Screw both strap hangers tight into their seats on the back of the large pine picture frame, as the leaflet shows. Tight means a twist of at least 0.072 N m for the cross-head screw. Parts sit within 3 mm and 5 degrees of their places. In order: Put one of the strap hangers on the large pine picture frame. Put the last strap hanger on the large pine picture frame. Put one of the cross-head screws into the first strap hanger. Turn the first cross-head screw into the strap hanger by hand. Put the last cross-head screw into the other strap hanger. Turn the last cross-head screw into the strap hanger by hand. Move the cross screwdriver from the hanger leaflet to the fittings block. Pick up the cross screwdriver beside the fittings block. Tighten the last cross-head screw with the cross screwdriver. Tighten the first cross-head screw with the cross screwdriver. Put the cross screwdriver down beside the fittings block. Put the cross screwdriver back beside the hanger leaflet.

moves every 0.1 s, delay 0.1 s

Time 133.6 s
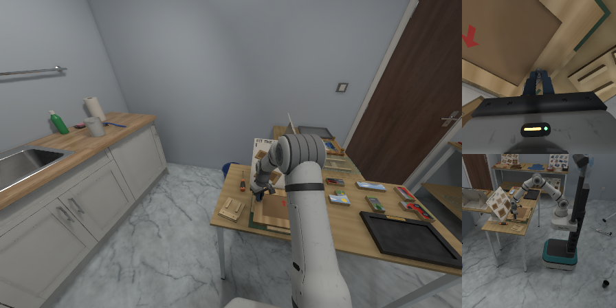C533 R542675398500600501412500452009e545552330

R500500500500500500497
hold
hold
hold
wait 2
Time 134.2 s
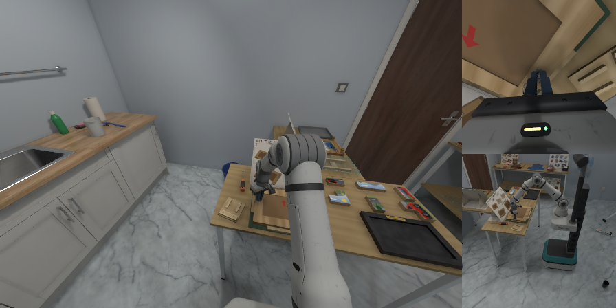C533 R542675398500600501412500452008e545552330

hold
hold
hold
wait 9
R500500500500505500500
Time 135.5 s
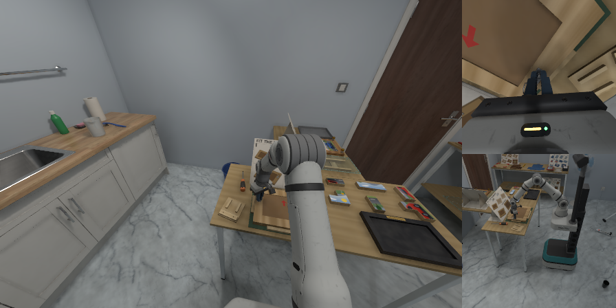C533 R542675398500600501412500452008e545552330

R500500500500517500500
R500500500500527500500
R500500500500531500500
R500500500500532500500
